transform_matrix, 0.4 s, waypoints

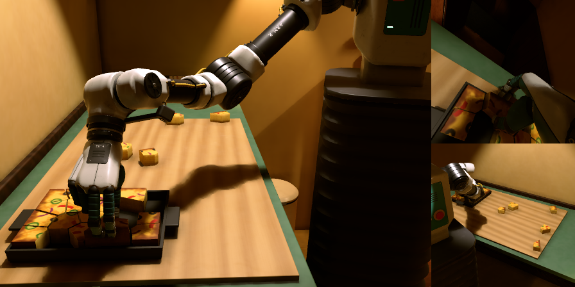R 551 -485 73, 0 -1 -100, 97 25 0, 38, tips 14 18 125, 23 70 126, 6 72 125, -10 43 56, -22 42 51. Base. Camera 1060 -158 439, -90 -25 -36, -27 96 1
matrix: -0.247 0.969 0.005 0.551 0.969 0.247 -0.005 -0.485 -0.006 0.003 -1.000 0.073; gripper: 0.038; thumb: 0.014 0.018 0.125; index: 0.023 0.070 0.126; middle: 0.006 0.072 0.125; ring: -0.010 0.043 0.056; little: -0.022 0.042 0.051
base: 0.000 0.000 0.000

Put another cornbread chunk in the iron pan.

matrix: -0.237 0.971 0.003 0.551 0.971 0.237 0.002 -0.485 0.001 0.003 -1.000 0.059; gripper: 0.023; thumb: 0.014 0.029 0.124; index: 0.023 0.067 0.125; middle: 0.006 0.068 0.124; ring: -0.011 0.042 0.056
